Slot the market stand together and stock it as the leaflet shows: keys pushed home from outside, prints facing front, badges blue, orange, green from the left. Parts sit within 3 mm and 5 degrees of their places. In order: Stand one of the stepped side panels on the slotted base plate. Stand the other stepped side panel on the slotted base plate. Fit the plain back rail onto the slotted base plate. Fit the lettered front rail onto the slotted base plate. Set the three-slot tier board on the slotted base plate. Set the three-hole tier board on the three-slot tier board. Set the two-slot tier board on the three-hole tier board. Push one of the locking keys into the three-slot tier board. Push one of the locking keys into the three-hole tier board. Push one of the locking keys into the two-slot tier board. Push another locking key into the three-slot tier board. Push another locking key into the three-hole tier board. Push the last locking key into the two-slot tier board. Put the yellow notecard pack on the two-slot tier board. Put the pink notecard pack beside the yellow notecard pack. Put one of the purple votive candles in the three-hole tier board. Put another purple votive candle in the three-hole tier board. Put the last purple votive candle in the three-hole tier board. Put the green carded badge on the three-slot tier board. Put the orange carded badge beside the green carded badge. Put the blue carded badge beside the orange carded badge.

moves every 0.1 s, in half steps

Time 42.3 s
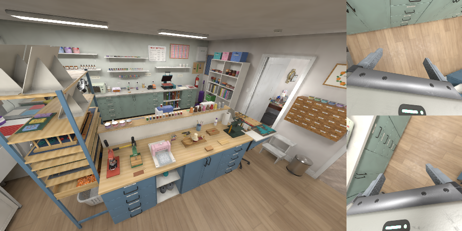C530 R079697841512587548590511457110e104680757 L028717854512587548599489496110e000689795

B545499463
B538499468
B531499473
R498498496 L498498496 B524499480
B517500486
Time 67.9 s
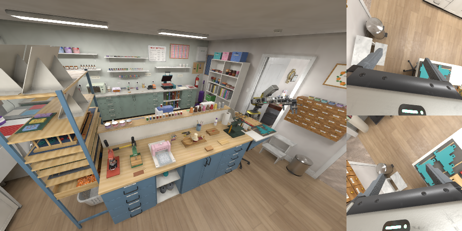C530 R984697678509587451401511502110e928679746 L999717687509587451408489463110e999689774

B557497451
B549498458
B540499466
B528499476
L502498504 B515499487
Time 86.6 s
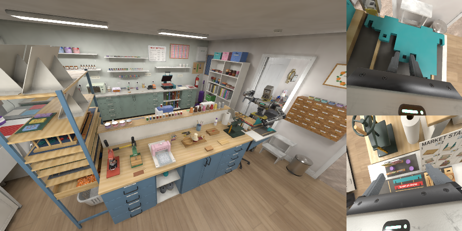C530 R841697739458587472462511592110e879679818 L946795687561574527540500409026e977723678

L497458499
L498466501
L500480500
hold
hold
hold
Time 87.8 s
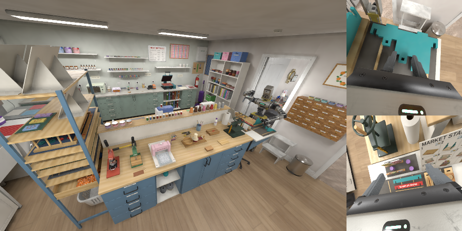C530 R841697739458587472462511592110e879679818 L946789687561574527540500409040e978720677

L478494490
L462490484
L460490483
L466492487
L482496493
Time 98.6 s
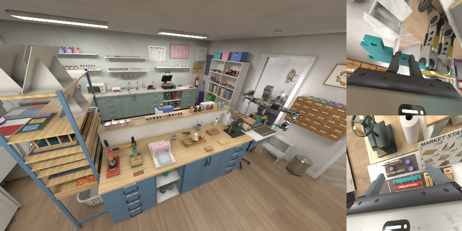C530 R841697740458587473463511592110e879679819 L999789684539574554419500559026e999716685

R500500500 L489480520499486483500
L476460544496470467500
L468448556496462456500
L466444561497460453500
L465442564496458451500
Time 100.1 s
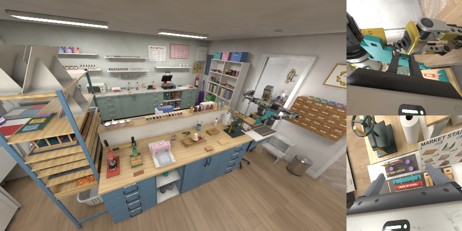C530 R841697740458587473463511592110e879679818 L978754728530535589464590476026e999718679

L430480559497454453500
L427482558497456453500e475496487
L427482558494456452500e471494489
L427484558494456452500e468492488
L428486556496456451500e467496489
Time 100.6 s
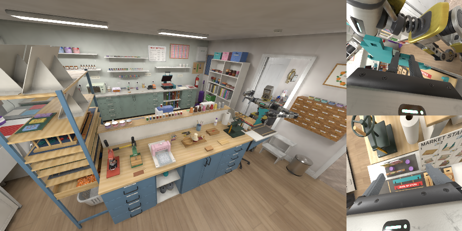C530 R841697740458587473463511592110e879679819 L957748746505532595524591468026e999717676

L427492552495456454500e458496488
L426498550495456454500
L424504547494456452500
L423510543494456452500
L424518540495456454500
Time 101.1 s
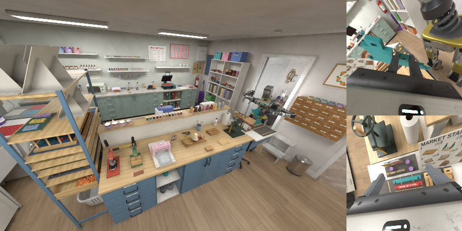C530 R841697740458587473463511592110e879679818 L938748760485540590572567483026e999715673

L422526537495456454500
L421530533495456454500e398444512
L420534531494456452500e389426525
L422536530492456453500e386418539
L423536530493456455500
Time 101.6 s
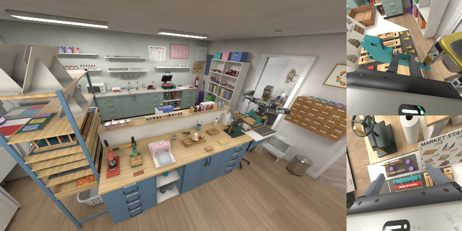C530 R841697740458587473463511592110e879679818 L918756770472555579595527515026e980700678

L423538530493456455500
L431540526495460459500
L454542516495474474500
L480542504498488490500
L495526498
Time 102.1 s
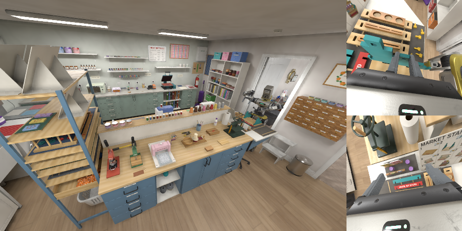C530 R841697740458587473463511592110e879679819 L904767776470567568591499541026e958689693

L499510498
hold
hold
L496500500498502501500
L495500502
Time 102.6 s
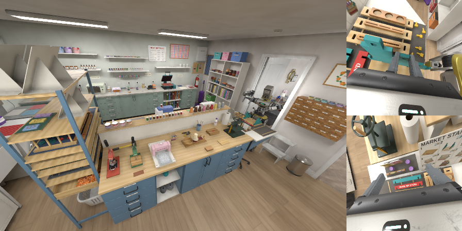C530 R841697740458587473463511592110e879679819 L903769775470567568591500541026e958690693

L494504507492500497500
L495506509488500492500
L497506508491500495500
L497504503
L496502502
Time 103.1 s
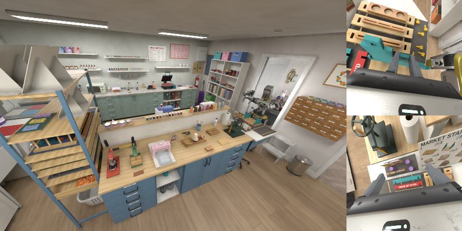C530 R841697740458587473463511592110e879679819 L902770777472572564591499540026e954685699

L493500503500500500500
L497502503
L500502500503500503500
L506504493506500504500
L507504490506502504500
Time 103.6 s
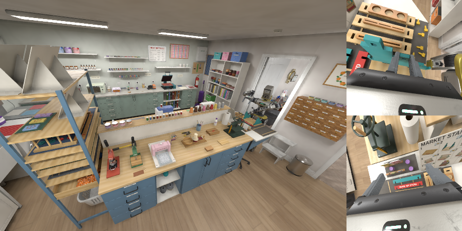C530 R841697740458587473463511592110e879679819 L902770777471570565591500541026e954687698

L504504494503500503500
L500504500503500503500
L499504498
L502502495503500503500
hold
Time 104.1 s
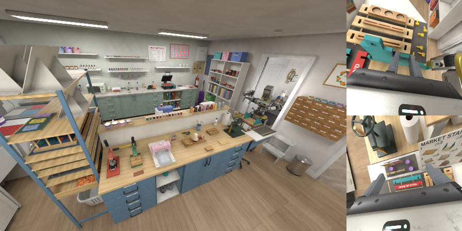C530 R841697740458587473463511592110e879679819 L903771776470567568592500540026e956691694

hold
hold
L500504500
L500508500
L499508498
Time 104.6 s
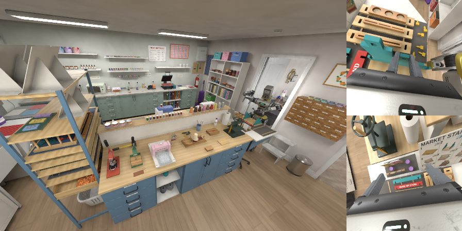C530 R841697740458587473463511592110e879679819 L903772776470567568591500540026e956692694

L499504498500500500510
L500502500501500502508
hold
hold
R500504500499502498500 L501498497
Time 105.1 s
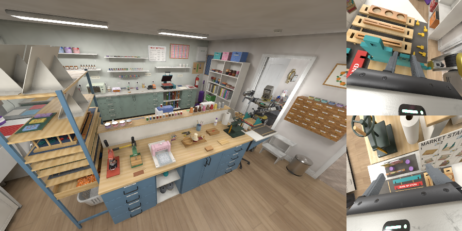C530 R841697740458587473463511592110e879679819 L903773776469566568591501540034e956693693

R508528499498512490500 L507482482
R515558495495526483500 L517466464500502500500
R522584490493536475500 L528454450498506505500
R526598489492544466460 L537446444496512511500
R528604490491548465460 L549442439495520518500
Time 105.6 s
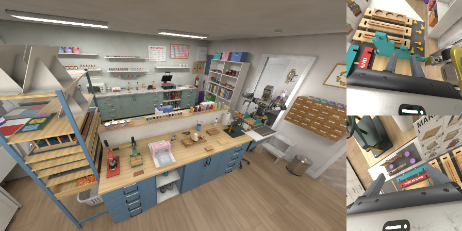C530 R845714738469592478491520597095e876686817 L909763766470566568593505536034e970689686

R530606489489548465460 L559442435493528523494e618516450
R530606489489548465477 L564442432491532528500
R527606488490548463500 L563440430491532528500
R529604487490548463500 L563440430491534528500
R528604485489548465500 L563442430491534528500
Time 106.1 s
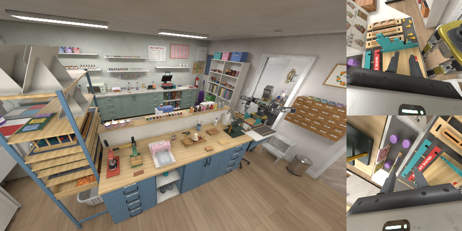C530 R853743735491597478542524588047e871701817 L925747747473565571595531508028e999695676

R528604485489548465500 L564440432491534528500
R528604485489548465500 L564440432491532528500
R528602485489548465500 L563440430491532528500
R527602486491546465500 L563440430490534526500
R526598484490542467500 L560444434492532526500
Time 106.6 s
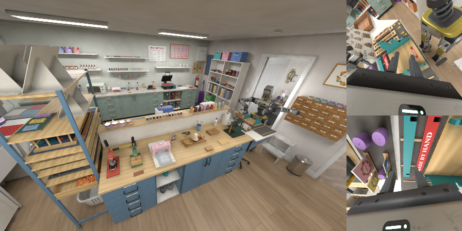C530 R860768731509595469579512561047e869719819 L941732730476564573583552481028e999704678

R523590483492538471500 L555450441493528523500
R517570484495524483500 L543462455493522518500
R511548484 L529472467495516513500
R504524489 L514486483
R500506496500500500500 L505496496500504500500
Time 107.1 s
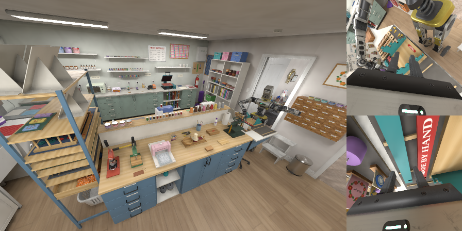C530 R865788726517591461591500541047e871730818 L953722717480565573567564462028e999708680

L500500500500502500500
L498500501
R502502499
R502514495
R504528489
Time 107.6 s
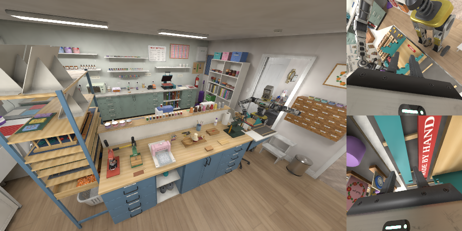C530 R865790726517591461591500540047e871730817 L953722717480565574566564461028e999708680

R507534486
R506534484
R505530487
R504526489
R504516494
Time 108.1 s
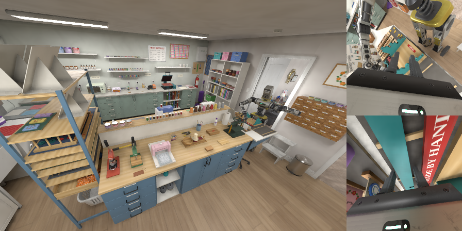C530 R867798722517591462591500541047e874735812 L953722717480565574566564461028e999708680

R503508497
hold
hold
R500500500500500500460
R500500500500500500460
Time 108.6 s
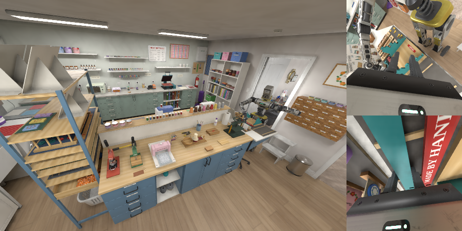C530 R867799722517591462591500541035e875735812 L953722717480565574566564461028e999708680

R500500500500500500465
hold
R500496500
R500482500
R500468500
R500464500
R500470500
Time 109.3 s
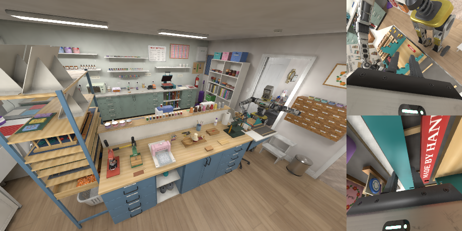C530 R867793722517591461591500541035e873733813 L953722717480565574566564461028e999708680

R500484500
R500494500
hold
hold
R503472501496494506500 L470494502497508508500
